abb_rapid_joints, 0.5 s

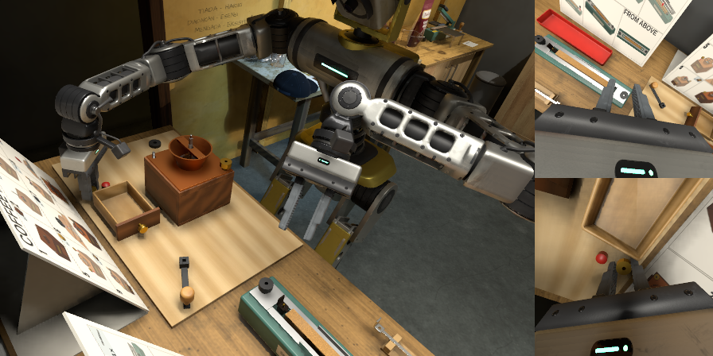R joints 70 25 -64 55 -114 93 -107, 583 -226 28, 0 1 -100, 74 67 0, 25. L joints 101 54 -89 129 -121 96 92, 462 225 216, 63 23 -74, 34 -94 0, 30. Torso joints 379. Base. Camera 854 452 643, -63 -49 -61, -70 70 16
T_ROB_R: MoveAbsJ [70.4,25.0,-63.8,54.7,-114.3,93.3,-107.2], vmax, fine, tool0;
T_ROB_R: g_MoveTo 24.7;
T_ROB_L: MoveAbsJ [100.9,53.8,-89.2,128.6,-121.2,95.9,91.7], vmax, fine, tool0;
T_ROB_L: g_MoveTo 30.3;
Set_torso [378.9];
Set_base [0.0,0.0,0.0];

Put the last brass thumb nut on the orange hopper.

T_ROB_R: MoveAbsJ [73.7,27.6,-60.1,64.0,-112.9,102.5,-101.9], vmax, fine, tool0;
T_ROB_R: g_MoveTo 0.3;
T_ROB_L: MoveAbsJ [100.7,53.9,-89.3,128.7,-121.5,95.8,91.9], vmax, fine, tool0;
Set_torso [380.8];
Set_base [-0.1,0.0,0.0];
